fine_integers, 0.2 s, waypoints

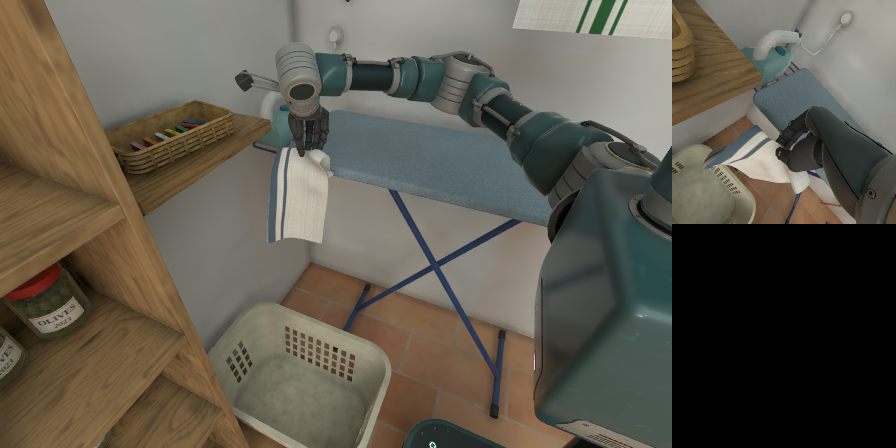R 591 -292 964, 6 2 -100, 32 -95 0, 1, tips 14 42 123, 21 57 126, 4 59 125, -13 52 122, -27 53 110. Camera 221 311 1320, 33 -70 -63, -91 -42 0
59058,-29213,96444,-30911,-5098,-995,82,1439,4179,12328,2081,5658,12582,409,5862,12519,-1291,5189,12234,-2725,5266,10955

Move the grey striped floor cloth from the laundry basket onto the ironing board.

59609,-34251,95701,-30899,-5208,-992,0,1758,6094,11509,1995,4302,12056,390,5278,12291,-1279,5118,12206,-2707,5360,10957
